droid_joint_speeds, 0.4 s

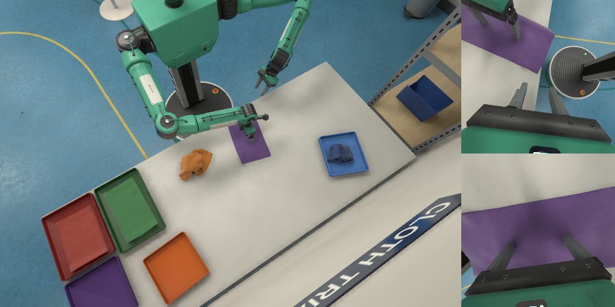R joints 79 9 -98 84 79 -79 1, 565 62 794, 0 0 -100, 97 -23 0, 105. L joints 90 72 -108 129 97 -54 -40, 421 236 874, 0 -47 -88, -100 0 0, 46. Torso joints 594. Base. Camera 1021 -304 2015, -31 18 -94, 53 85 -1

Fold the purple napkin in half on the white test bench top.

[0.01, 0.01, -0.01, 0.06, 0.00, 0.01, -0.33, 0.05, 0.00, 0.00, 0.00, 0.00, 0.00, 0.00, 0.00, 0.58, 0.000, 0.000, 0.000, 0.000]
